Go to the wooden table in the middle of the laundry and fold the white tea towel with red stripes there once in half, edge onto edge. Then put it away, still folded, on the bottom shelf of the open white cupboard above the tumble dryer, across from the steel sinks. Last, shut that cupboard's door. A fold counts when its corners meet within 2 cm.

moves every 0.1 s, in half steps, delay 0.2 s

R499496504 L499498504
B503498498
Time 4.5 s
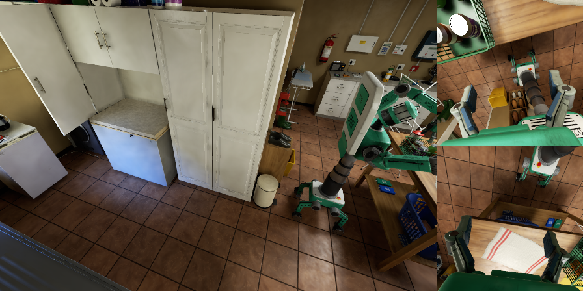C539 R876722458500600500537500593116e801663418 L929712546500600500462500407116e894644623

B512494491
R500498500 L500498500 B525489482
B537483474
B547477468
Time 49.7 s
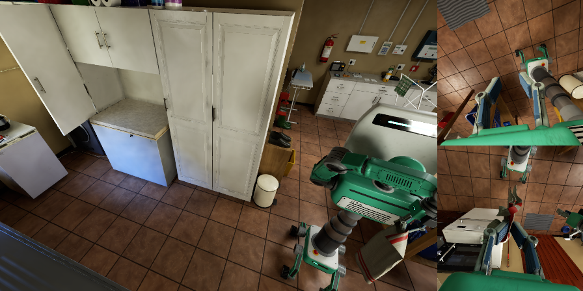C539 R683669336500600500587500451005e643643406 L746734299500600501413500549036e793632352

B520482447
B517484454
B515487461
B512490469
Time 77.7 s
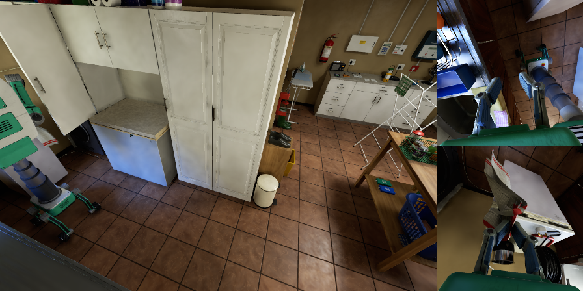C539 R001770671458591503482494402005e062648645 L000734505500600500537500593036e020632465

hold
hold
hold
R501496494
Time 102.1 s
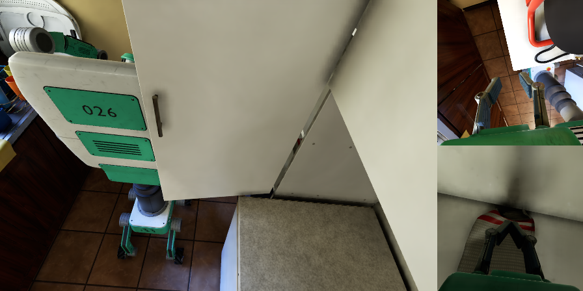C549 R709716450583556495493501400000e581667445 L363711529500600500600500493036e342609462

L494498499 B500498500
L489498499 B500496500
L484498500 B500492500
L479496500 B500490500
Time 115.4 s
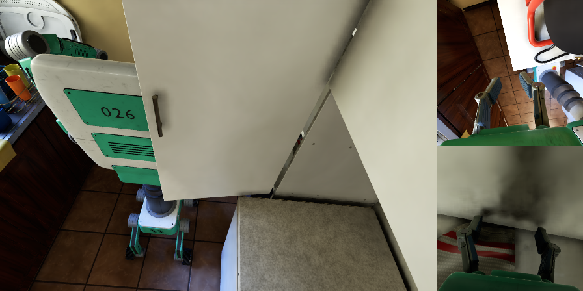C549 R724719436582557494493500400093e596669434 L363711529500600500600500493036e336614461

hold
L501498498
L505498499 B500503500
L511498497 B500507500
L514498496 B500510500
R491488499 L516500496 B500512500
L521500496 B500514500
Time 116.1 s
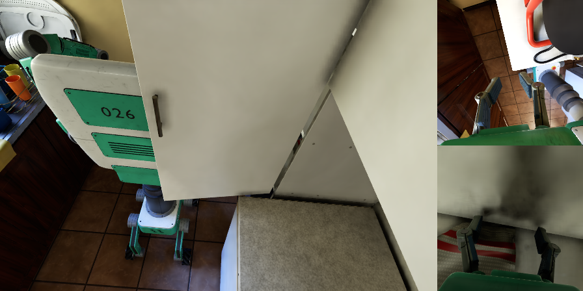C549 R724719436582557494493500400093e595669434 L364711529500600500600500493036e335614461

L525498496 B500515500
L525498496 B500514500
L525498496 B500513500
L523498497 B500511500
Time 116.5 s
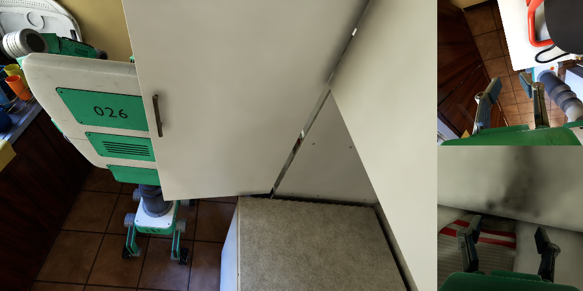C549 R718718436582557494493500400093e589668435 L363711529500600500600500493036e333613463

L518496497 B500509500
L511496497 B500506500
hold
hold
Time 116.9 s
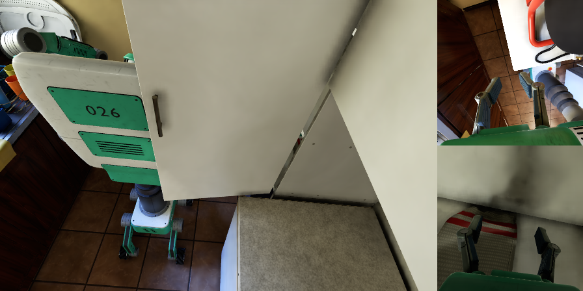C549 R713718437582557494493500400093e585669435 L363711529500600500600500493036e332612464

hold
hold
hold
hold
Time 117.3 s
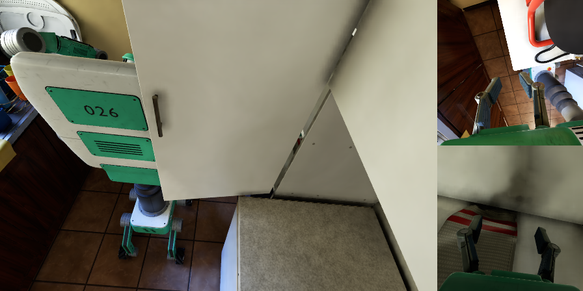C549 R712719437582557494493500400093e584670435 L363711529500600500600500493036e332612464

hold
hold
hold
R496496516500500500491
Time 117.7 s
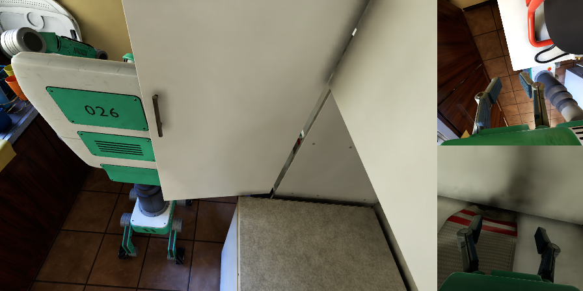C549 R712719437582557494493500400093e584669435 L363711529500600500600500493036e331612464

R493494537500500500474
R492494558
R493494569501500503461
R492496574
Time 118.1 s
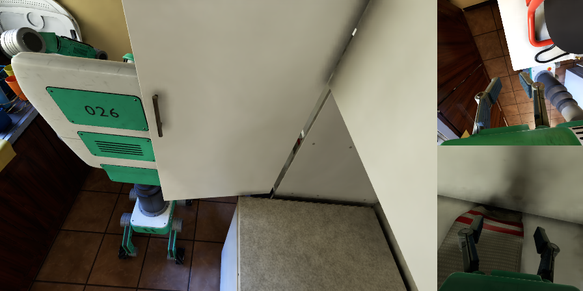C549 R712718442582557494493500400082e584669437 L363711529500600500600500493036e331612464

R493496572501500503490
R493496561
R493494544
R494496522502498501500
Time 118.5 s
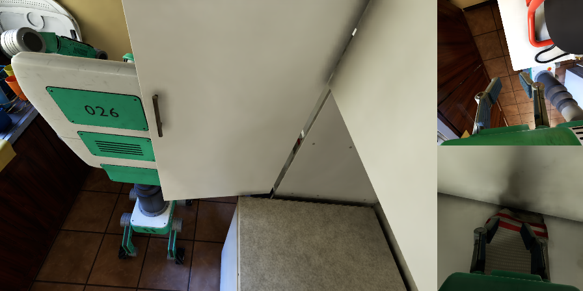C549 R711718457581558494493499400042e584673446 L363711529500600500600500493036e331612464

R494494506
hold
hold
hold
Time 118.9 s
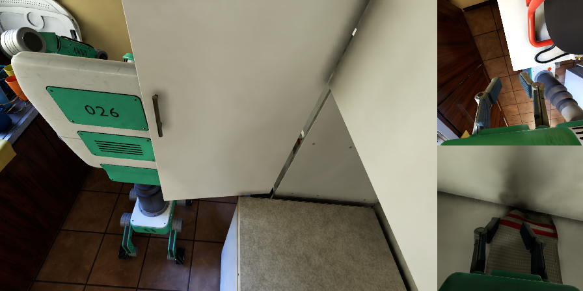C549 R711718462581559494493500400042e584676449 L363711529500600500600500493036e331612464

hold
R494508494
R492518491500500500497
R491524488
R493520489
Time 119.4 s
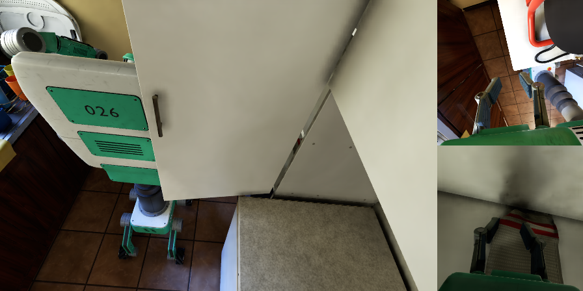C549 R711720461581559495493500400042e584676449 L363711529500600500600500493036e331612464

R493512492
hold
hold
R494496499
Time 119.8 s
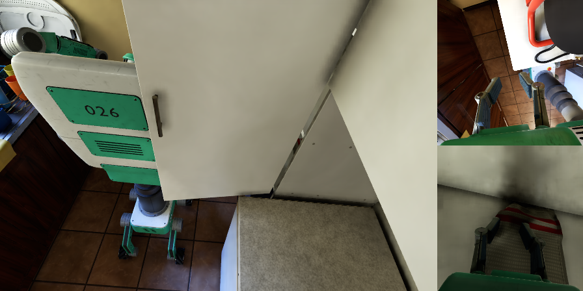C549 R710724460581559495493500400039e584676449 L363711529500600500600500493036e331612464

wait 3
R495498497
R495504497
R495508497
R497510498
R495510497
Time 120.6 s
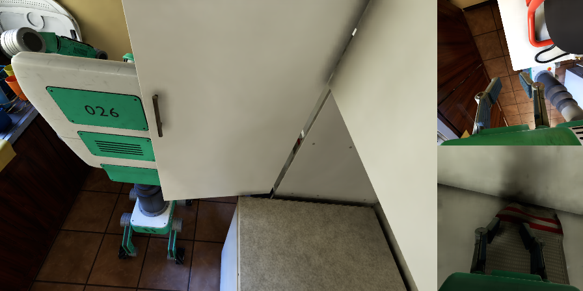C549 R710725460581559495493500400039e584676449 L363711529500600500600500493036e331612464

R495510497502502501500
hold
R498508496
R499508495501500503490
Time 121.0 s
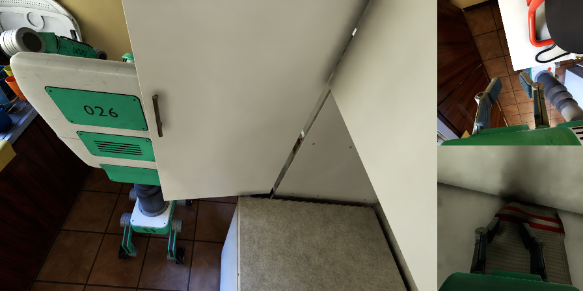C549 R710725460581558495493500400039e584677449 L363711529500600500600500493036e331612464

R498508496501500503490
R498508496502500501490
hold
R498506496
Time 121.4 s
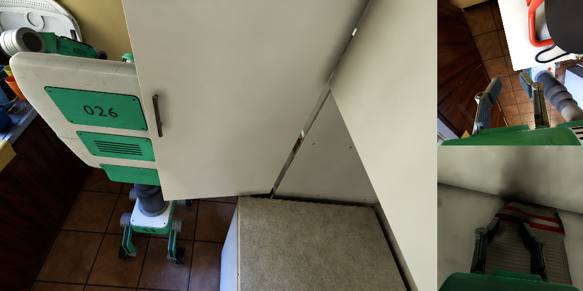C549 R710725460581558495493500400039e584677449 L363711529500600500600500493036e332612464

R498506496501500503490
hold
hold
R497506494502502501490
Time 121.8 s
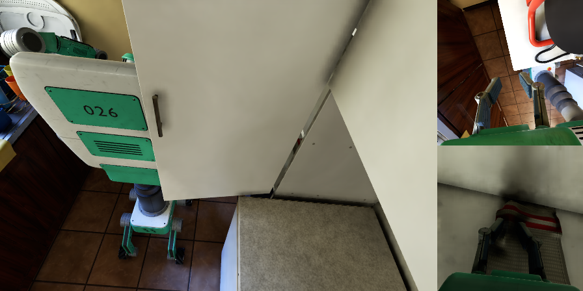C549 R710725460581558495493500400022e584677449 L363711529500600500600500493036e332612464

R497506494500502500490
R498506496499500502494
R498506496501500503494
hold
